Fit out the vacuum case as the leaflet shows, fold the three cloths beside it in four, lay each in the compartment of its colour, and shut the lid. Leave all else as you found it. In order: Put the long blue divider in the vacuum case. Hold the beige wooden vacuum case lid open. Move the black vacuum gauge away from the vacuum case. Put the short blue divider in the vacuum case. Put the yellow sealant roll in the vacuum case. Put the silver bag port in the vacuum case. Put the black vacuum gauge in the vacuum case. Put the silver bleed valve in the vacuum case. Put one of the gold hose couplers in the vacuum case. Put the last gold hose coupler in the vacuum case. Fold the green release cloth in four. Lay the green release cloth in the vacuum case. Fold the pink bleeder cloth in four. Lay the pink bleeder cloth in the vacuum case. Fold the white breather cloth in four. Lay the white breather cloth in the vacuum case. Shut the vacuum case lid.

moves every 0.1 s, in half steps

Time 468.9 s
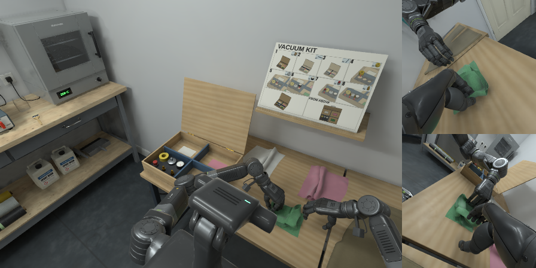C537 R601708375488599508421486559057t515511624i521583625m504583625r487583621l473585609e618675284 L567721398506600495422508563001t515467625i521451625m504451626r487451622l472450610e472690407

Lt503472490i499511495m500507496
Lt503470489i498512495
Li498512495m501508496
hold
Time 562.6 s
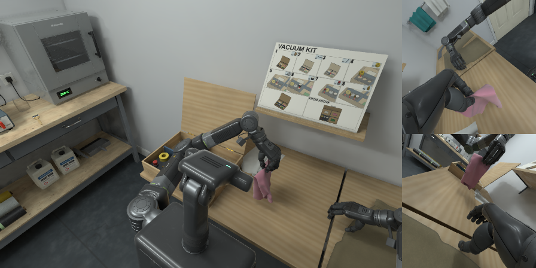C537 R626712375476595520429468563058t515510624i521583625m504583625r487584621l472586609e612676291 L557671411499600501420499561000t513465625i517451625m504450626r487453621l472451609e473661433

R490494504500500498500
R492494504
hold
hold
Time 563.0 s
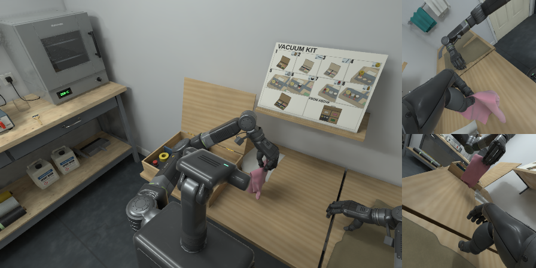C537 R625712376477595520429469563058t515510624i521583625m504583625r487584621l472586609e612676291 L556671413500600501420499560000t513465625i517451625m504450626r487453621l472451609e472661433

hold
hold
hold
hold
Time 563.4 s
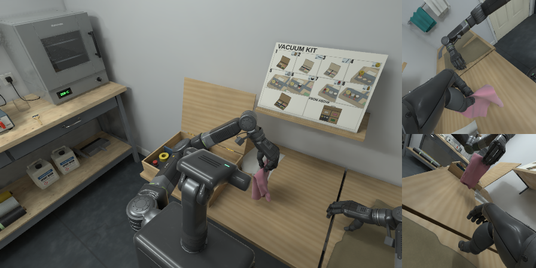C537 R625712376477595520429469563058t515510624i521583625m504583625r487584621l472586609e612676291 L556671412500600501420499561000t513465625i517451625m504450626r487453621l472451609e472661433

R486484508494508494500 L486494526
R476472518488514488500 L476490550
R470466522484516484500 L470488564500498498500
R470466524484518484500 L468488566
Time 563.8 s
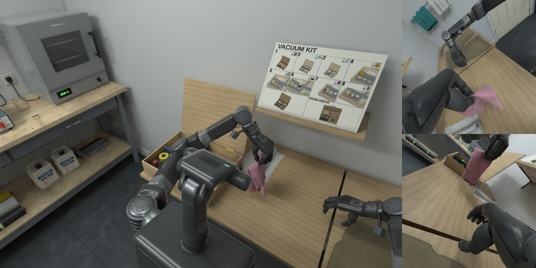C537 R621707379486598513433481572058t515510624i521583625m504583625r487584621l472586609e612674290 L552670423500600501420500560000t513465625i517451625m504450626r487453621l472451609e469661435

R472468522484518486500 L470488566
R472468522484518486500 L472488564
R472466524484518486500 L474488562500498500500
R470466524486516486500 L472490560
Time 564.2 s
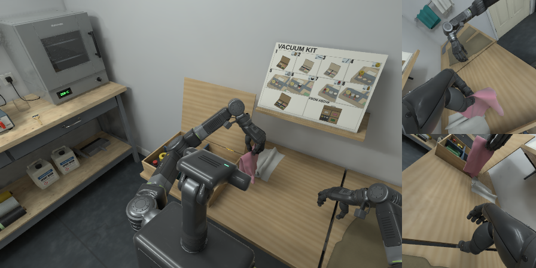C537 R616701384497600503442496582058t515510624i521583625m504583625r487584621l472586609e613669292 L547667436500600500419500559000t513465625i517451625m504450626r487453621l472451609e466659436

R470474524492514492500 L466498550
R470482522496514496500 L460504538
R472486524500512498500 L458506530502500500500
R472484524502512500500e500488514 L458504530e470500508
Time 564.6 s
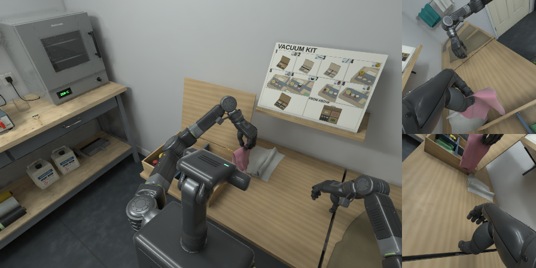C537 R611698388500600500450500586058t515510624i521583625m504583625r487584621l472586609e613667295 L540668444500600501419500559000t513465625i517451625m504450626r487453621l472451609e461659437

R472486524500512500500 L458504532
R472484524500512500500 L458504532
R470486526500512500500 L458506532
R472486524500512500500 L460508530
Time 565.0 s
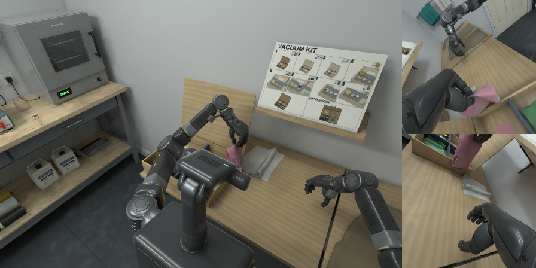C537 R605695394500600500458500591058t515510624i521583625m504583625r487584621l472586609e613664298 L531670452500600501419500559000t513465625i517451625m504450626r487453621l472451609e455660438

R476490520500508500500 L462512528
R480492516502506500500 L466518524
R480494514502506500500 L468520522
R482494514500506500500 L468522520
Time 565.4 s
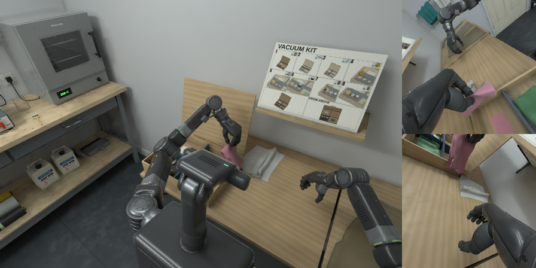C537 R601694398500600500463500593058t515510624i521583625m504583625r487584621l472586609e613664301 L524674457500600501419500559000t513465625i517451625m504450626r487453621l472451609e450662439

R482494516500506500500 L466522520
R480494516500506500500 L468522522
R480494514500506500500 L468522522
R482496514500506500500 L468522522
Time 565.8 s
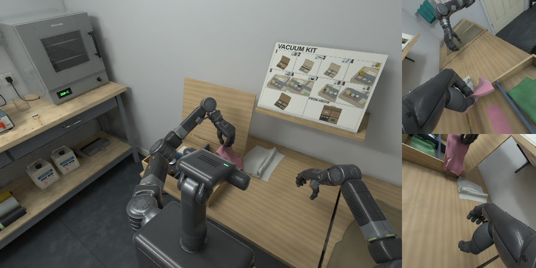C537 R598693401500600500467500594058t515510624i521583625m504583625r487584621l472586609e612663304 L519679461500600501419500559000t513465625i517451625m504450626r487453621l472451609e446665439

R486496512500506500500 L470524520
R488496510500506500500 L474524516e482506500
R490498508502506500500 L476524514
R490498508502506498500 L476524514
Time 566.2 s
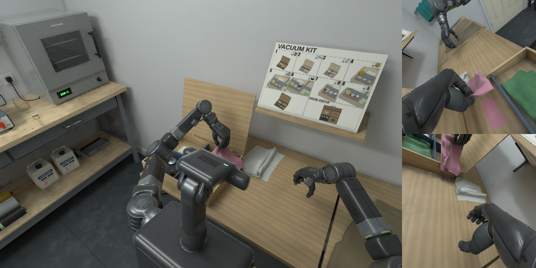C537 R595693404500600500471500596058t515510624i521583625m504583625r487584621l472586609e612663306 L512685466500600501419500559000t513465625i517451625m504450626r487453621l472451609e441667439

R490498506500506498500 L478526512
R492498506500506500500 L476524514
R492498506500506500500 L476524514
R492498506500506500500 L478524512
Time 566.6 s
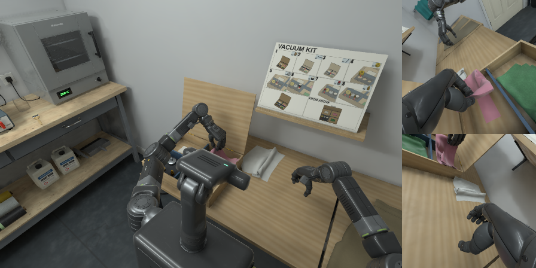C537 R594693406500600500476500597058t515510624i521583625m504583625r487584621l472586609e612663307 L508691469500600501419500559000t513465625i517451625m504450626r487453621l472451609e438670439

R494498504 L486514506
hold
hold
hold
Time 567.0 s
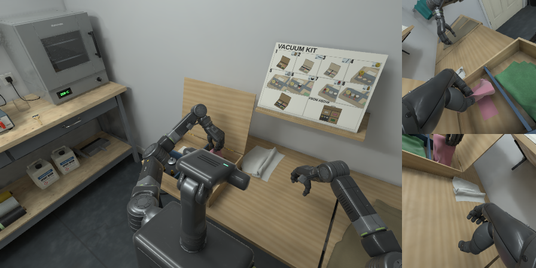C537 R593693407500600500477500597058t515510624i521583625m504583625r487584621l472586609e612663308 L507692470500600501419500559000t513465625i517451625m504450626r487453621l472451609e437671439

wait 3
L500496496
hold
R500496498
L500498498
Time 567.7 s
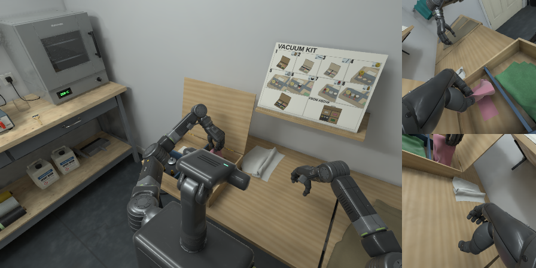C537 R594693406500600500477500597058t515510624i521583625m504583625r487584621l472586609e612663308 L507692470500600501419500559000t513465625i517451625m504450626r487453621l472451609e437671439

hold
L496502500
L490510506
L484516510
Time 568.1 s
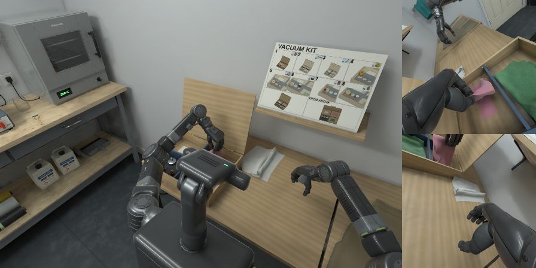C537 R594693406500600500477500597058t515510624i521583625m504583625r487584621l472586609e612663308 L506693471500600501419500559000t513465625i517451625m504450626r487453621l472451609e436671439

L482516510
L482516512
L482516512
L482516510
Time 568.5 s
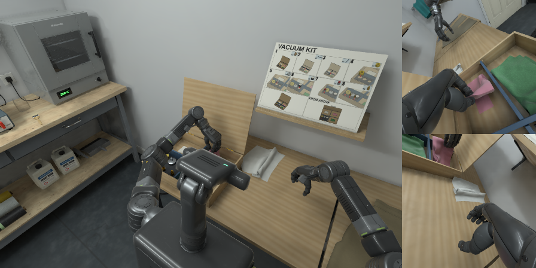C537 R594693407500600500477500597058t515510624i521583625m504583625r487584621l472586609e612663308 L502697473500600501419500559000t513465625i517451625m504450626r487453621l472451609e435672438

L484516510
L484516510
L484516510
L486516510
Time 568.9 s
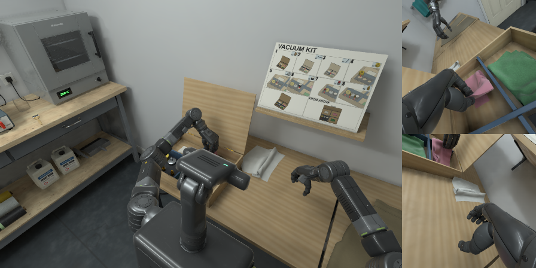C537 R594693407500600500477500597058t515510624i521583625m504583625r487584621l472586609e612663308 L499701476500600501419500559000t513465625i517451625m504450626r487453621l472451609e433674438

L488518508
L488520506
L488518506
L488516508
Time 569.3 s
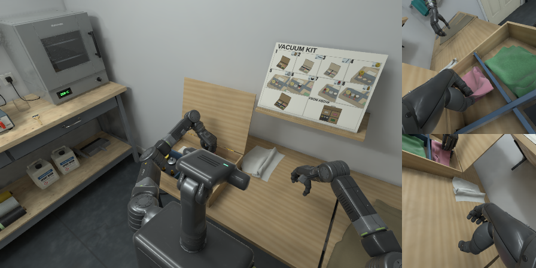C537 R593693407500600500477500597058t515510624i521583625m504583625r487584621l472586609e612663308 L497706478500600501419500559000t513465625i517451625m504450626r487453621l472451609e433675438

L488518506
L490514504
hold
hold
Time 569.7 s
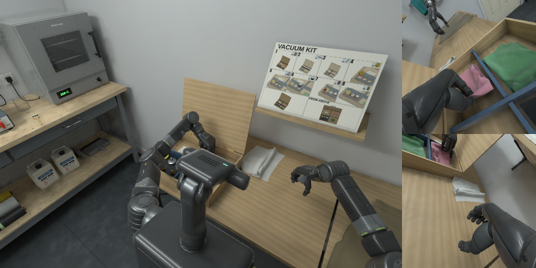C537 R593693407500600500477500597058t515510624i521583625m504583625r487584621l472586609e612663308 L495708479500600501419500559000t513465625i517451625m504450626r487453621l472451609e432676437

R500498496 L500498498
hold
hold
L498502500500500502500
L496504502502500504500
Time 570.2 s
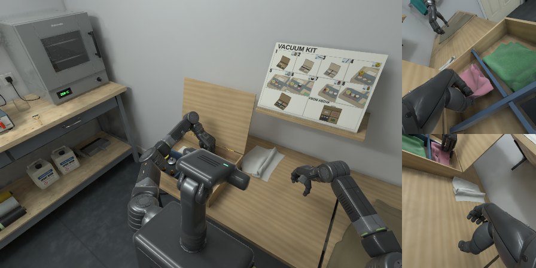C537 R594693406500600500477500597058t515510624i521583625m504583625r487584621l472586609e612663308 L495709479500600501419499559000t513465625i517451625m504450626r487453621l472451609e432676437

L496506502
L496506502504500504500
L496508502
L496506502504500504500
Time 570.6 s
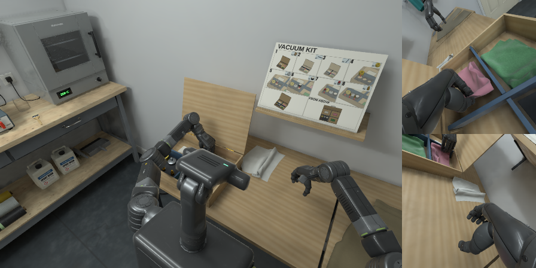C537 R594693406500600500477500597058t515510624i521583625m504583625r487584621l472586609e612663308 L494711481497600503419496559000t513465625i517451625m504450626r487453621l472451609e433676437

L496508502
L496508502502500504500
L496508500502500504500
L498506498504500504500
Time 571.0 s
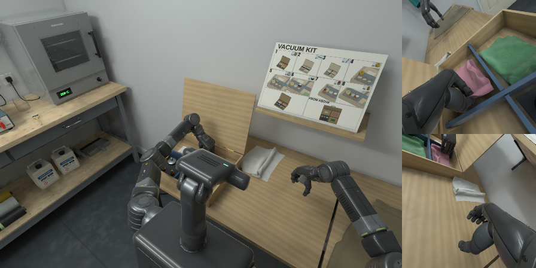C537 R594693406500600500477500597058t515510624i521583625m504583625r487584621l472586609e612663308 L493713481494600504420493559000t513465625i517451625m504450625r487453621l472451609e433677437

L500508496
L502510496502500502500
L502510498502500504500e502496500
L502506498
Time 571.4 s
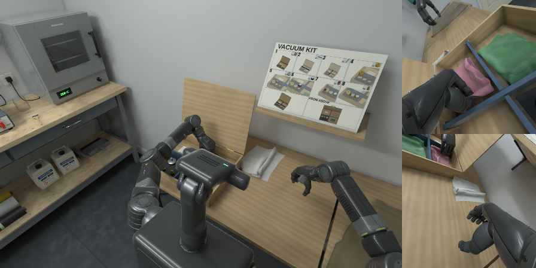C537 R594693406500600500477500597058t515510624i521583625m504583625r487584621l472586609e612663308 L494715481492599506420490559000t513465625i517451625m504450625r487453621l472451609e433677437

L500500498
hold
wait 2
Lt504478492i502513495m500505497r500498500l500498500
L502496496t503489496i503502499m500496499r499491501l499492501
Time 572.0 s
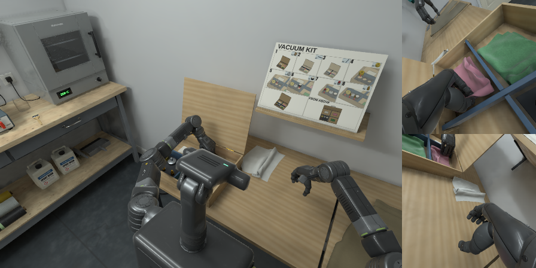C537 R594693406500600500477500597058t515510624i521583625m504583625r487584621l472586609e612663308 L494716481492599506420490559000t513465625i517451625m504450625r487452621l472450609e432677437

Lt502503499i503487501m500487500r499484501l499485501
L502494496t502508500i502485500m500484500r500481501l500485500
L502494496t501510500i503481500m500486500r501488500
Li502489499m500493500r501494499l501494499
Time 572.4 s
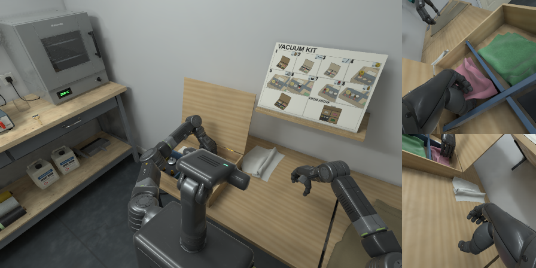C537 R594693406500600500477500597058t515510624i521583625m504583625r487584621l472586609e612663308 L494715481492599506420489559024t515472624i520434625m504434625r487434622l472434610e432677437

L502496496t500502500i501496500m500498500l501496499
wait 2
Ll500499500
hold
L500494498
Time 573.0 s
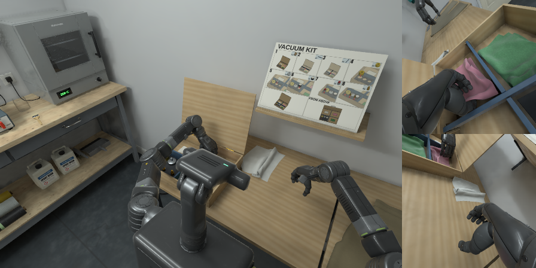C537 R594693406500600500477500597058t515510624i521583625m504583625r487584621l472586609e612663308 L494715481492599506420489559025t515473624i521433625m504433625r488433621l472431609e433677437

L500486496
L500478496
L500474496
L500474498
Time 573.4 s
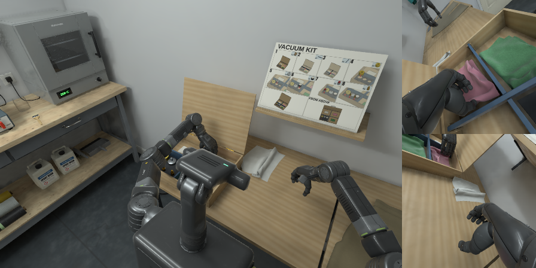C537 R594693406500600500477500597058t515510624i521583625m504583625r487584621l472586609e612663308 L495711480492599507420489559025t515473624i521433625m504433625r488433621l472431609e433675438

L502476498
L502476498
L500476496
L504472492500496498500
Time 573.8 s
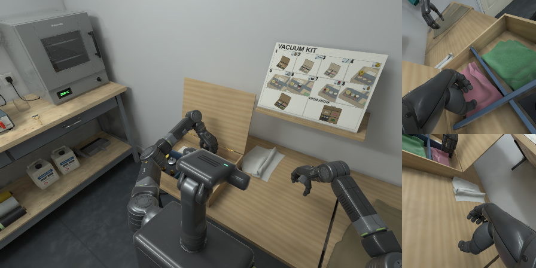C537 R594693406500600500477500597058t515510624i521583625m504583625r487584621l472586609e612663308 L495707480492599506420490559025t515473624i521433625m504433625r488433621l472431609e433674438

L510464488498492496500
L514458484496490492500
L516458482496488492500
L516458482494486492500
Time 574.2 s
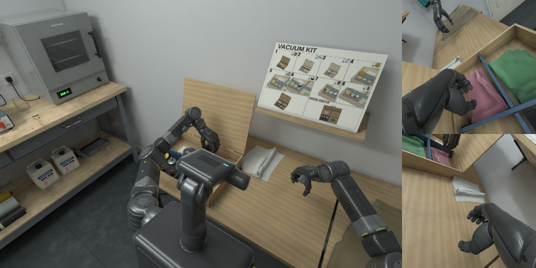C537 R594693406500600500477500597058t515510624i521583625m504583625r487584621l472586609e612663308 L498699477496600503415495552025t515473624i521433625m504433625r488433621l472431609e432672438

L518458484494486492500
L514468488496490494500
L506482492
hold
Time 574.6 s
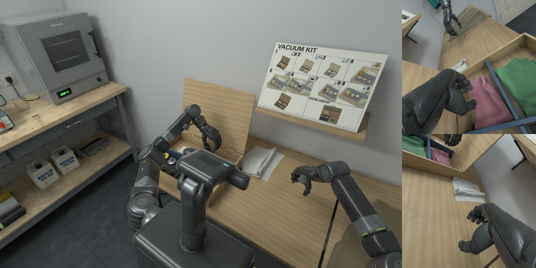C537 R594693406500600500477500597058t515510624i521583625m504583625r487584621l472586609e612663308 L501693475499600501412499547025t515473624i521433625m504433625r488433621l472431609e431672438

hold
hold
R494506520 L508494488500494498500t500506500i500494500m500494500r500494500l500494500
R490516540500498500500e490500540 L516490476500486498500t500512500i500488500m500488500r500488500l500489500
R486522550 L518490472500484500500t500516500i500485500m500485500r500484500l500484500
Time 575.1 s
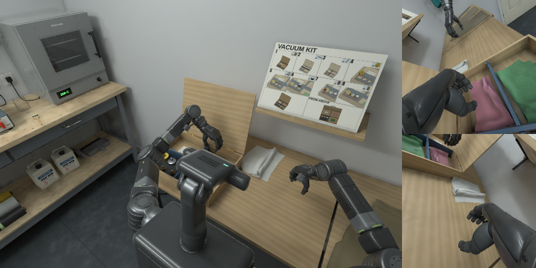C537 R593695411500600500476500597058t515510624i521583625m504583625r487584621l472586609e611663312 L502693473500600501410500543035t515478624i521428625m504428625r488428621l472426609e430672438

R486518550500498500500 L518488472500484500500i500489500m500489500
R486520550 L518488472500484500500
R486520552502498500500 L520488472500482500500e488498498
R488520552 L520488472500484500500
